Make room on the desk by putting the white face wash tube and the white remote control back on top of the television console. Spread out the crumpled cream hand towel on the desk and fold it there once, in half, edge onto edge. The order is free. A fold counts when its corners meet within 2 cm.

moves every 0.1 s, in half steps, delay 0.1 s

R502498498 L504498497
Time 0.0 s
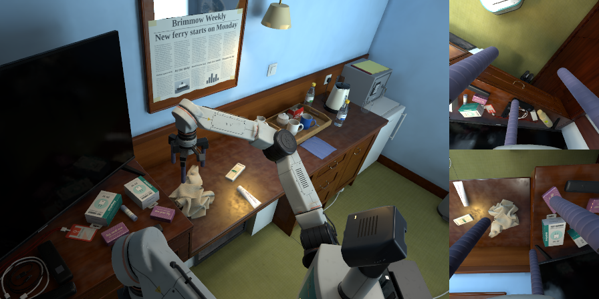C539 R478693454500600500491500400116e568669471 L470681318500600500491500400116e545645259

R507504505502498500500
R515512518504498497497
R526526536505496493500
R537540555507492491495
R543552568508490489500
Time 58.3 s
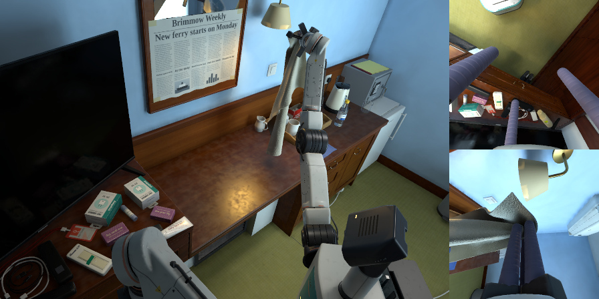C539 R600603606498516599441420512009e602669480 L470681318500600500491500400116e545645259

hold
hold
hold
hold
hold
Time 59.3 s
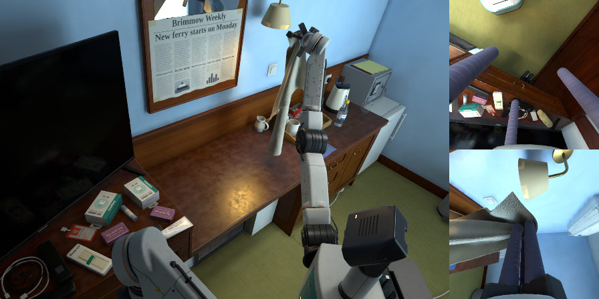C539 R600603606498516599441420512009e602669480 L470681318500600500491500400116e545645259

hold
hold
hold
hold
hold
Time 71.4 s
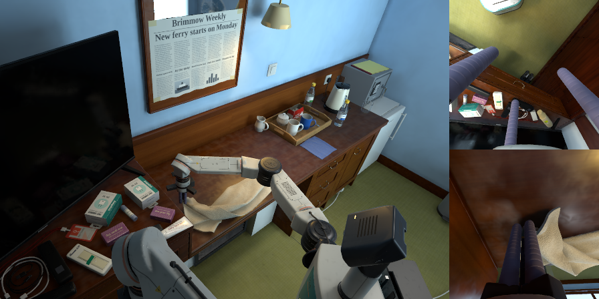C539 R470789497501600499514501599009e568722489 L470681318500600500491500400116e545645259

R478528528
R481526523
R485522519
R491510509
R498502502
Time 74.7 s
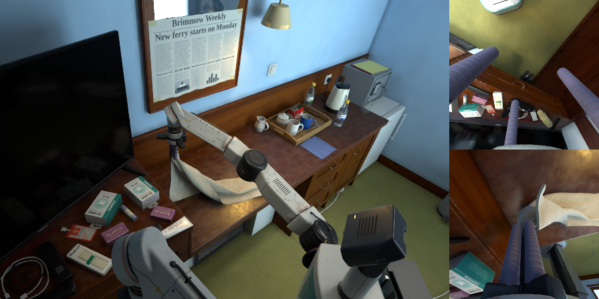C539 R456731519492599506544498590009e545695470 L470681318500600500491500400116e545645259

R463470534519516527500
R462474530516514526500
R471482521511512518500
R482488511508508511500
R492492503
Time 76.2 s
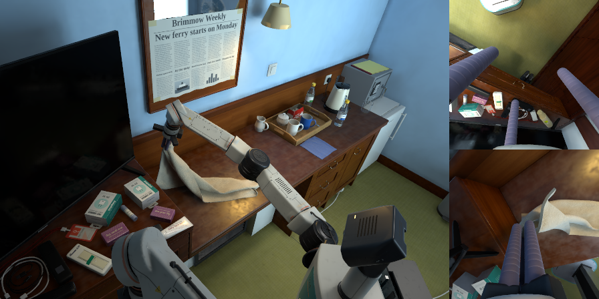C539 R447725527475595520555497584009e547696473 L470681318500600500491500400116e545645259

R503496495
hold
hold
hold
hold
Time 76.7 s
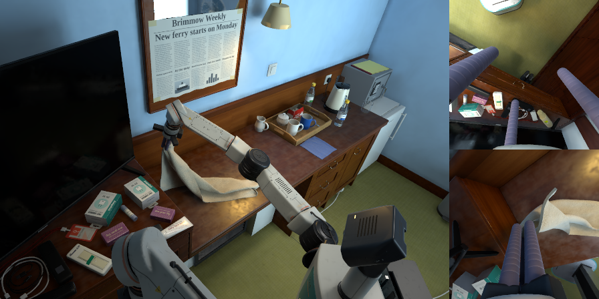C539 R447725526475595520555497584009e547696473 L470681318500600500491500400116e545645259

hold
hold
hold
hold
hold
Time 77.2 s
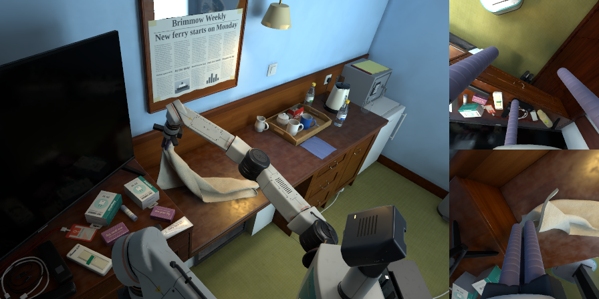C539 R447725526475595520555497584009e547696473 L470681318500600500491500400116e545645259

hold
hold
hold
hold
hold
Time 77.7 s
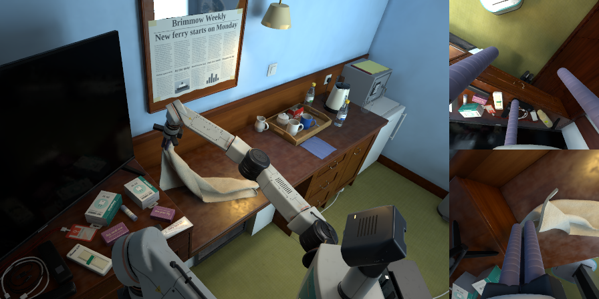C539 R447725526475595520555497584009e547696473 L470681318500600500491500400116e545645259

hold
hold
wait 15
R504496497498504502500
R504496497496512503500
R504494497495522505500
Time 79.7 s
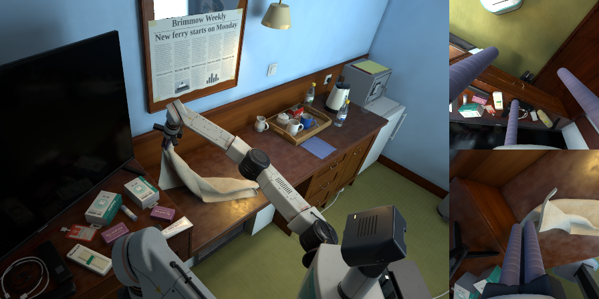C539 R447725527474595520558499581009e547696473 L470681318500600500491500400116e545645259

R504494497493528507500
R504494497493532507500
R504494497491534508500
R504492497491534509500
R504492499491534509500
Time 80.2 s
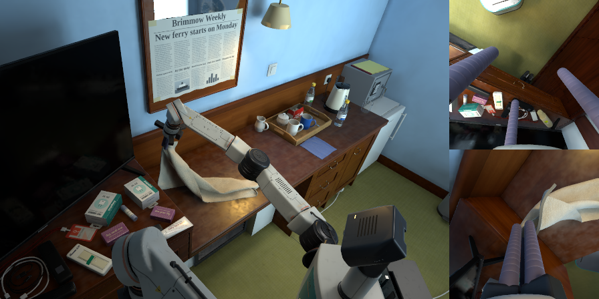C539 R447724527474594520580509560009e548696473 L470681318500600500491500400116e545645259

R504494499491536508500
R504494497491536508500
R502494498491534509500
R504492497491534509500
R504492499491534508500
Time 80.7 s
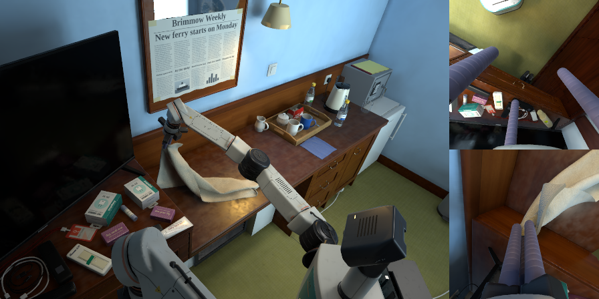C539 R447723527473594521594520529009e548697473 L470681318500600500491500400116e545645259

R504492499491534508500
R504494497491534509500
R504494497491536509500e491510495
R504492499491536509500
R504494497491534508500
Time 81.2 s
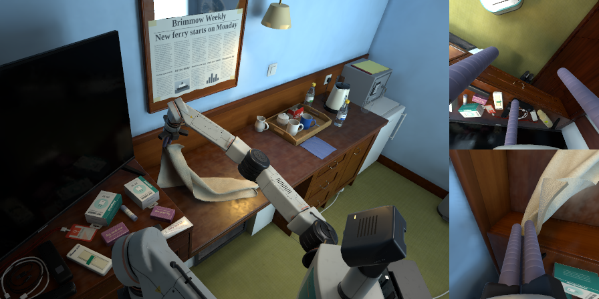C539 R447722528473594522595529494009e547698473 L470681318500600500491500400116e545645259

R504494497491534508500
R504494497491534509500
R504496499491534509500
R504496501491534509500
R504496499491534509500
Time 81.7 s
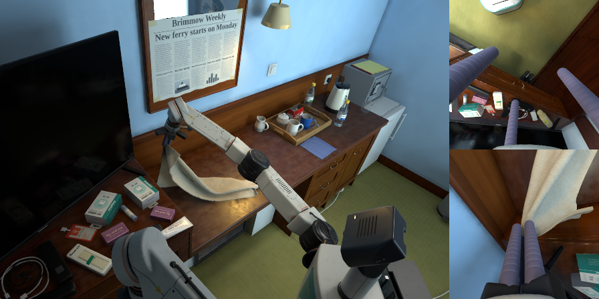C539 R447722529472593522585535461009e547698473 L470681318500600500491500400116e545645259

R504496497491534508500
R504496497489534508500
R504496497489534510500
R504498497491536509500
R504498499491536508500
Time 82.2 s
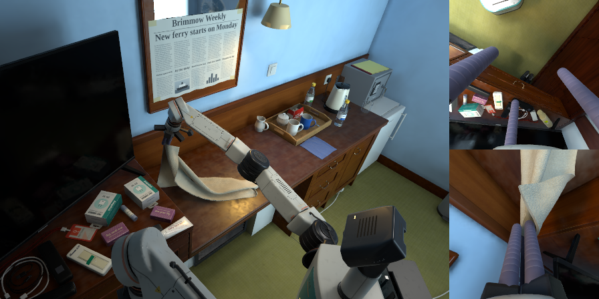C539 R447722529472593523564536432009e547698473 L470681318500600500491500400116e545645259

R504498497489534508500
R503498495489534508500
R504500497491534509500
R504500497491534509500
R504498499491532508500
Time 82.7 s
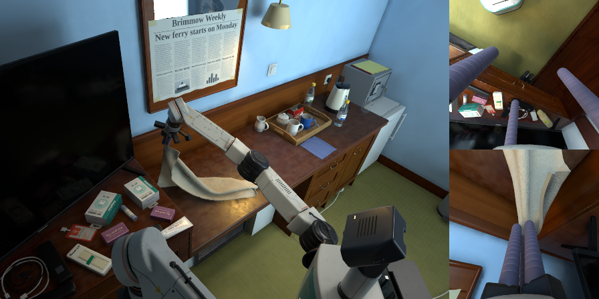C539 R447723529472593523536532412009e547699473 L470681318500600500491500400116e545645259

R504496499491530508500
R504498497493524505500
R503498495497514505500
R503496495498506502500
hold
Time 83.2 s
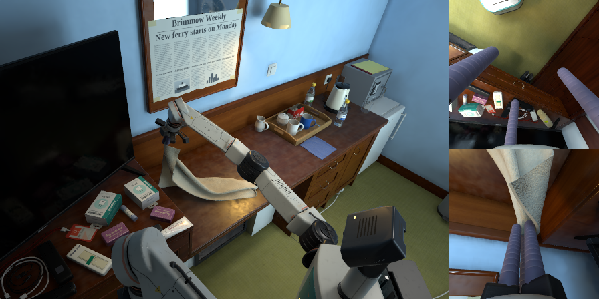C539 R447723530472593523517528406009e547699473 L470681318500600500491500400116e545645259

hold
hold
hold
hold
hold
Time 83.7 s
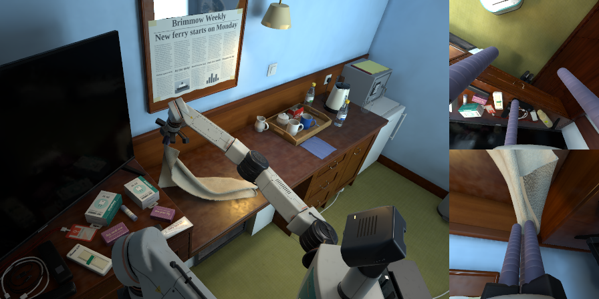C539 R447723530472593523518528406009e547699473 L470681318500600500491500400116e545645259

hold
hold
hold
hold
hold
hold
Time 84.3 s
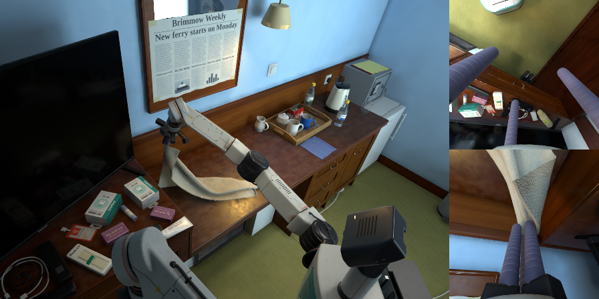C539 R447723530472593523518528406009e547699473 L470681318500600500491500400116e545645259

hold
hold
hold
hold
hold
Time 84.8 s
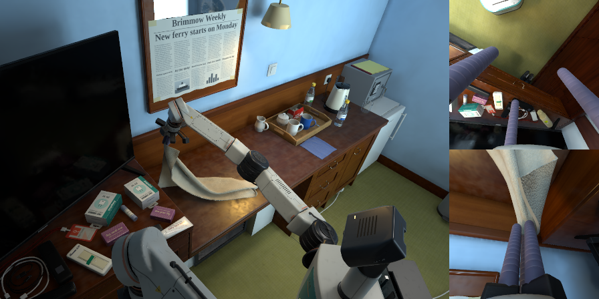C539 R447723530472593523518528406009e547699473 L470681318500600500491500400116e545645259

hold
hold
hold
R505514493498500498500
R506532489497498494500
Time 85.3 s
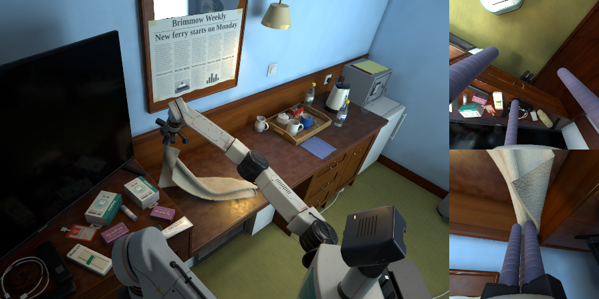C539 R447724529473594522518527405009e547700473 L470681318500600500491500400116e545645259

R508554485494494491500
R511570480492490487500
R518574473492486485500
R527570465492482485500
R534562460492476485500
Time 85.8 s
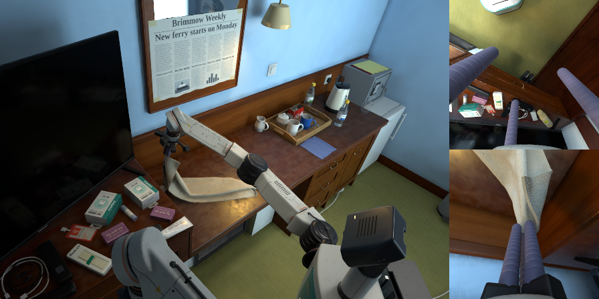C539 R450741525482597515529520406009e549708477 L470681318500600500491500400116e545645259

R538556457492472485500
R543550453489468483500e523530517
R547548450491468483500
R549548450492468485500
R549548450492468485500
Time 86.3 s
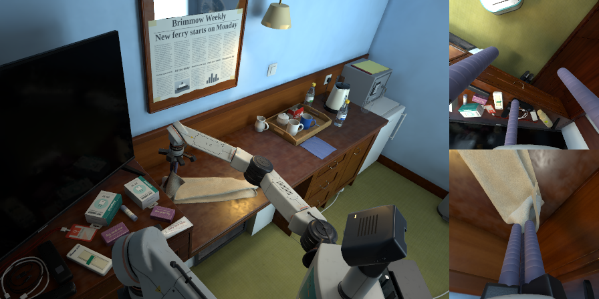C539 R461756513493600505555508417009e559715484 L470681318500600500491500400116e545645259

R547546452492470489500
R543546453495472493500
R541546453497472496500
R539548453500470498500
R539548455498472500500
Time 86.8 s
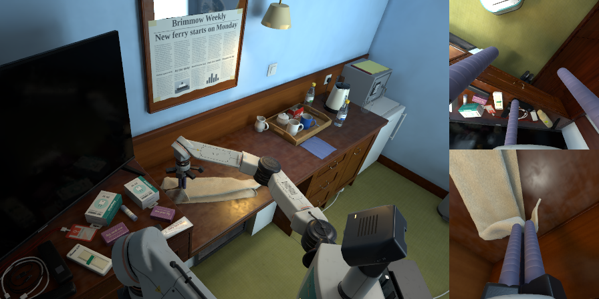C539 R473772499500600501579501438009e571721490 L470681318500600500491500400116e545645259

R538550457498472500500
R536550460498472500500
R534548460500472500500
R529542467500478500500
R524536472500484500500
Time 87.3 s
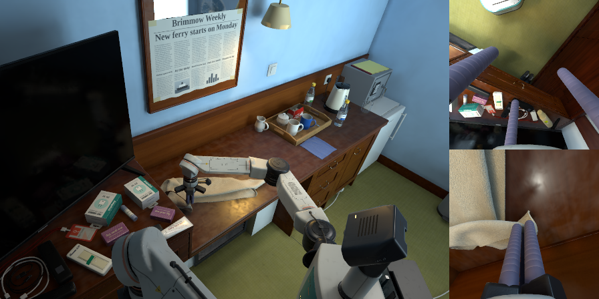C539 R482785490500600501591501458009e581724493 L470681318500600500491500400116e545645259

R520534474498488500500
R519534479498490500500
R517530481500492500500
R514526484500492500500
R509514491
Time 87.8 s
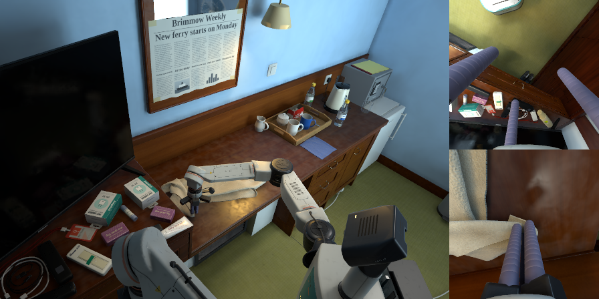C539 R487794484500600500595500468009e585725494 L470681318500600500491500400116e545645259

hold
hold
hold
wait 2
R500498502
hold
